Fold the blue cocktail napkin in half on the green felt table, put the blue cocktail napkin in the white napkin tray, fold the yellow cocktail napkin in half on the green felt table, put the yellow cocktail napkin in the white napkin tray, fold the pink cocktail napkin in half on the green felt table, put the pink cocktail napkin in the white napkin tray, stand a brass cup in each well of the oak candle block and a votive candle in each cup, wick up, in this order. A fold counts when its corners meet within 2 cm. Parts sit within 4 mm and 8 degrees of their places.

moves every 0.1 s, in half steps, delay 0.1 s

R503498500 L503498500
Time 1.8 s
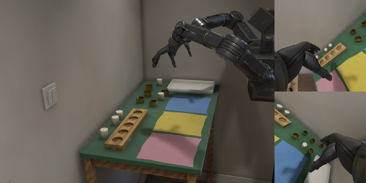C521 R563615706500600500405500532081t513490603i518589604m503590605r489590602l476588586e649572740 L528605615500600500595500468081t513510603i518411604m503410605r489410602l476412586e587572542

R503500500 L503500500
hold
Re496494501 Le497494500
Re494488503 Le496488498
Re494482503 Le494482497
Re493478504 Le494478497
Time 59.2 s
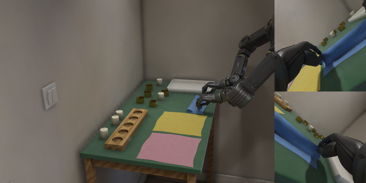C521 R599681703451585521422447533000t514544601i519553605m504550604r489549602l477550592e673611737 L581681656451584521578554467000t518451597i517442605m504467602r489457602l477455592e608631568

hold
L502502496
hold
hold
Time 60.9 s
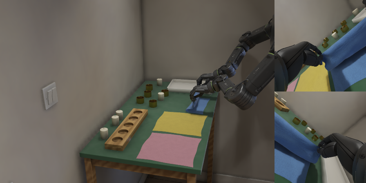C521 R591668706461591517417458536000t514544601i519553605m504550604r489549602l477550592e675605740 L572669660461591516584542465000t518451597i517442605m504467602r489457602l477455592e610632568

R457474515495500488500 L457474515496500490500
R455478517496500490500 L455478517498500491500
R454486518 L455488517497500494500
R454496518 L455496517e482480525
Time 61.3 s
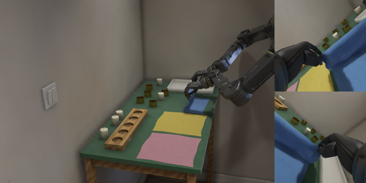C521 R584664709467594514414465537000t514544601i519553605m504550604r489549602l477550592e671602741 L565665663467593514586536464000t518451597i517442605m504467602r489457602l477455592e606629571

R458510517 L458508514
R464518514 L464518511
R484528506503500503500 L483528505503500503500
R507532496504500507500e496518490 L504534496503500506500
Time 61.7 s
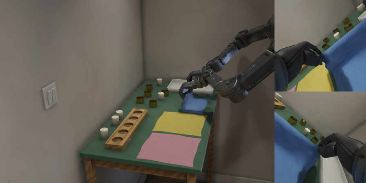C521 R577666712468594514414465537000t514544601i519553605m504550604r489549602l477550592e667602739 L558667666468594513586535464000t518451597i517442605m504467602r489457602l477455592e604627575

R527532488504500510500 L526536487504500510500
R539530483507500513500 L538532482507500513500
R543528482505500514500 L543530479508500514500
R543528482506500516500 L543528479506500516500
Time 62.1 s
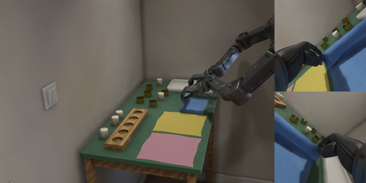C521 R580672711463592516416460536000t514544601i519553605m504550604r489549602l477550592e668605738 L562673664463592516584540465000t518451597i517442605m504467602r489457602l477455592e607630574

R543530482506500516500 L543530482505500514500
R543532482507500513500 L542532483505500514500e525522485
R542532481507500513500 L540534482507500513500
R540532482507500513500 L540532482508500514500
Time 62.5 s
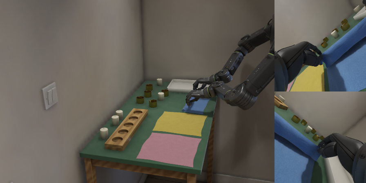C521 R587677708456588519419452534000t514544601i519553605m504550604r489549602l477550592e672610737 L568678662455588519581548466000t518451597i517442605m504467602r489457602l477455592e612634571

R538530482505500514500 L538530482507500513500
R535528484504500513500e508522488 L535528484505500512500
R529522487504500510500 L529524487504500510500
R523516490504500507500 L523518490502500509500
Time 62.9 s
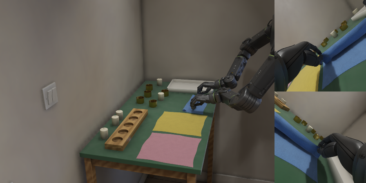C521 R593681706449583522423445533000t514544601i519553605m504550604r489549602l477550592e675615735 L574682659449583522577555468000t518451597i517442605m504467602r489457602l477455592e617637569

R514510492 L513510493
hold
R503502497501500501500
R501500499
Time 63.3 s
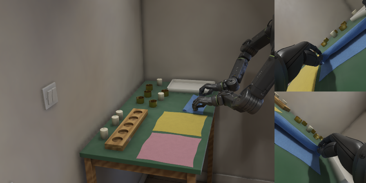C521 R595683705447582523425443532000t514544601i519553605m504550604r489549602l477550592e675616734 L576684658447582522575558468000t518451597i517442605m504467602r489457602l477455592e619639568

hold
hold
R500490500
R497482500 L501496499
R493472501 L501494499
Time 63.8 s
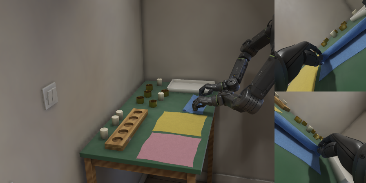C521 R595683705447582523425442532000t514544601i519553605m504550604r489549602l477550592e675617734 L576684658447582522575558468000t518451597i517442605m504467602r489457602l477455592e619639568

R487464501 L501492499
R481462503 L500492497
R477464505r500499500 L500494497501500499500
R470472509499498501500 L499494499
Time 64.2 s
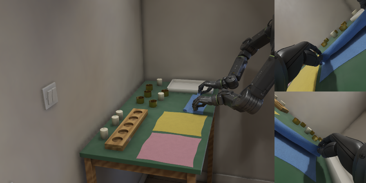C521 R593678705447582523425442532000t514544601i519553605m504550604r489549602l477550592e675614735 L576684659447582522575558468000t518451597i517442605m504467602r489457602l477455592e619639568

R464482511
R461494514 L497498500
R464502514500500500500e475496493 L497500500
R478514509
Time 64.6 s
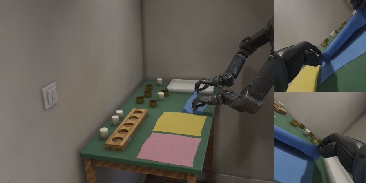C521 R587675707447582522425442532000t514544601i519553605m504550604r489548602l477550592e674613736 L576683659447582523576557468000t518451597i517442605m504467602r489457602l477455592e618638568

R496524501 L500502497
R516530494 L504504496
R527530488 L507506496
R532526484 L507506496
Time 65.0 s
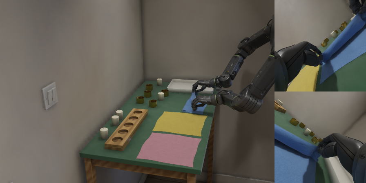C521 R585678708447582522425443532000t514544601i519553605m504550604r489548602l477550592e672614734 L575683659447582523576557468000t518451597i517442605m504467602r489457602l477455592e619638568

R530520486
R526516487 L504504496
R520510490
R513506493
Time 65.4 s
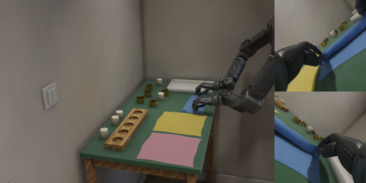C521 R590682706447582522425442532000t514544601i519553605m504550604r489548602l477550592e673616733 L576684658447582523576557468000t518451597i517442605m504467602r489457602l477455592e619639568

hold
hold
hold
hold
hold
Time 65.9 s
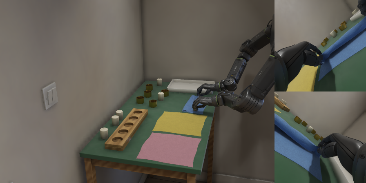C521 R591683706447582522425443532000t514544601i519553605m504550604r489548602l477550592e674617733 L576685658447582523576557468000t518451597i517442605m504467602r489457602l477455592e619639568

Rt502516490i498487495m500495497r500501500l500501500 L501496499t498493496i500513497m500501499r500499501l500499500
R501496499t500501498i499495498m500501499r500506500l499505500 Lt497507503i500507499m499490502r500493501l500494500
R501494499500500497500t499482503i499503500m500507501r500510500l500506500 L501492499t495523507i500501500m499478503r500486500l499488500
Rt499476504i500506501m500509501r500510500l500509500 L500490497499500499500t495529507i500498500m499476503r500488500l500486500
R503494497500500497500t499475503i500507501m500509501r500507500l501507500 L500488497t496528505m501481501r500493499l499490500
R506496497499500496500t499487502m500504501l500506500 L502490496497500497500t499514501m501491500r500495500l501494500
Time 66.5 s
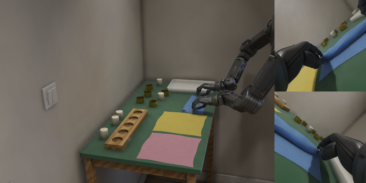C521 R591683706448582522424443532012t513531603i518555605m503556605r489557602l477556592e674616733 L576684658448582522576557468011t514469603i517443605m503449605r489445602l476444592e619639568

R510496496499500496500t500496500 L504492496499500496500t500504500m500497500
R513496493497500494500 L507494496497500494500t500499500
R517496492497500494500t500501500 L512496495497500494500t500498500
R520498492498500491500 L516498494496500493500e493496495
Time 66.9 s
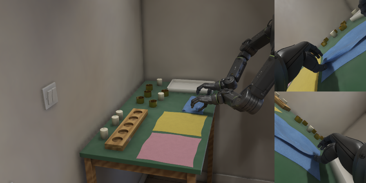C521 R592683705450584521423445532028t513519604i518560605m503560606r489560602l477562592e675616734 L576683658449584521577555468029t513482604i517441605m503440605r489440602l477438592e619638567

R523498490498500491500 L519498491498500491500
R525498488496500490500e502490509 L519498491496500490500
R525498488496500490500 L519496491496500490500
R525498488496500490500 L519496491496500490500
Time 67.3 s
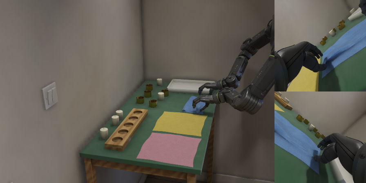C521 R596683704454586520420450533028t513519605i518560605m503560606r489560602l477562592e676615735 L579683657453586520579551467028t513481604i517441605m503440605r489440602l477438592e618638566

R525498488496500490500 L520496490496502490500
R523496490496500490500 L520498490496502490500
R523496490496500490500 L520498490496502490500
R522496491495500491500 L520498492496504490500
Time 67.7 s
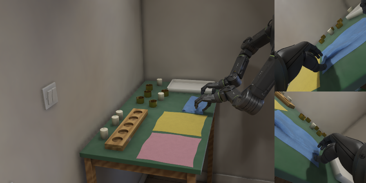C521 R600682702459589518417455534028t513519605i518560605m503560606r489560602l477562592e677613736 L582682656459589518582545465028t513481604i517441605m503440605r489440602l477438592e618638565

R522498491495500491500 L519498491495504491500
R519498491496500493500 L517498492496504493500
R514498492497500494500 L514498492497502494500
R510498493499500496500 L512500495499502496500
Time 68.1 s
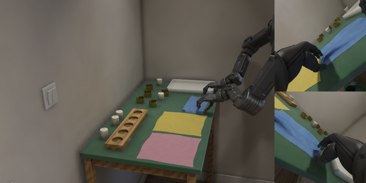C521 R603682701463592515415460536028t513519605i518560605m503560606r489560602l477562592e679612737 L585682654463592516583540462028t513481604i517441605m503440605r489440602l477438592e618638563

R507498496 L507498496
R504498496500500497500
L503498497
hold
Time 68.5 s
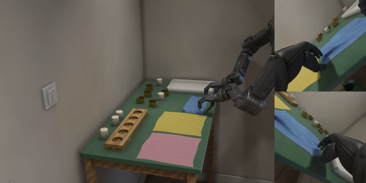C521 R605682700465593515415462536028t513519605i518560605m503560606r489560602l477562592e679612738 L587682654465592516584538461028t513481604i517441605m503440605r489440602l477438592e618638562

R501498499
hold
R500496500499500499500t500495500i500505500m500505500r500505500l500505500 L500498500499498496500t500506500i500494500m500494500r500494500l500494500
R496494498496500493500t500491500i500509500m500509500r500509500l500508500 L499494501496498490500t500509500i500491500m500491500r500490500l500491500
R489488500494500484500 L494488505494496484500
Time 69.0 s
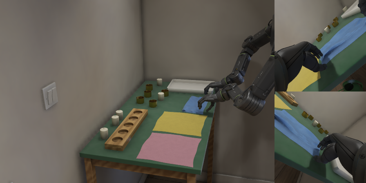C521 R605682700466593515414463536030t512518605i518561605m503561606r489561602l477563592e679612738 L587682654466593516584538461030t513482604i517439605m503439605r489439602l477437592e618638562

R479484501490500477500l500505499 L490484509490496477500t500505500
R473482503488500473500 L485484514487496471500r500499500
R469486504487500468500e463466507 L481486515486496467500e467480535
R467490509486500467500 L478488515484498465500
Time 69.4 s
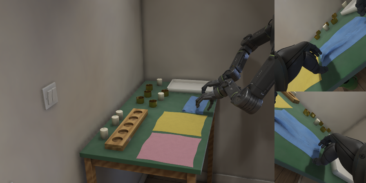C521 R602680700476597510411474538046t512510605i518569605m503569606r489569602l477571592e677609739 L586681655476597510589526462046t512490604i517432605m503431605r489431602l477429592e616636565

R461494511484500465500 L471492513484498465500
R457496515484500465500 L467496514486500464500
R455498517484500465500 L464500514486500464500
R463502513487500468500 L470506511487500468500
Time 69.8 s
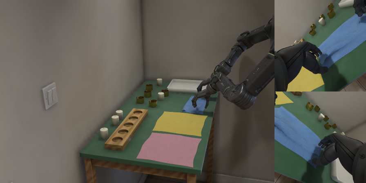C521 R596680702496600502408495539046t512510605i518569605m503569606r489569602l477571591e670604739 L582680657496600501592504461046t512490604i517432605m503431605r489431602l477429592e610633571

R476512506490500477500 L481512506491500476500
R490518501494500484500 L493518501495500486500
R499520499 L500520497498500491500
R503514497499500496500 L502516496
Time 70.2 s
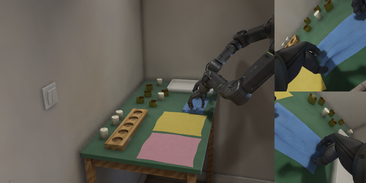C521 R592682704511599495409512539046t512510605i518569605m503569606r489569602l477571591e664602738 L578682659512599495591487462046t512490604i517432605m503431605r489431602l477429592e608630577

hold
hold
R501500499
hold
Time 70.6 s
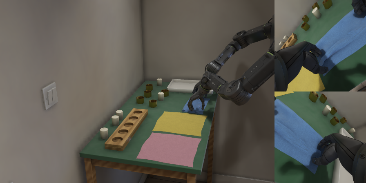C521 R592684704513599494409514538046t512510605i518569605m503569606r489569602l477571591e663603737 L578684659513599495591486462046t512490604i517432605m503431605r489431602l477429592e608631577

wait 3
R504502496 L506502497
R507506493 L509504498
R510506493 L512504495
R513504493 L513502493
